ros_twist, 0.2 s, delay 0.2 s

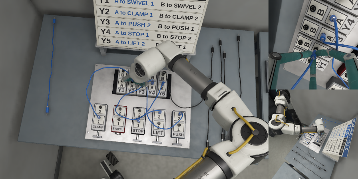R 385 -547 93, 21 7 -97, -62 78 -8, 7, tips 0 -9 198, 10 7 199, -8 4 198. Base. Camera 148 -366 1083, 19 -15 -97, -64 -77 -1

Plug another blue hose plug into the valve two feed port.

twist: {linear: {x: 0.001, y: 0.002, z: -0.009}, angular: {x: 0.00, y: 0.00, z: 0.00}}
gripper: {position: 0.000}
thumb: {thumb_x: 0.000, thumb_y: 0.000, thumb_z: 0.000}
index: {index_x: 0.000, index_y: 0.000, index_z: 0.000}
middle: {middle_x: 0.000, middle_y: 0.000, middle_z: 0.000}
cmd_vel: {linear: {x: 0.000, y: 0.000}, angular: {z: 0.00}}
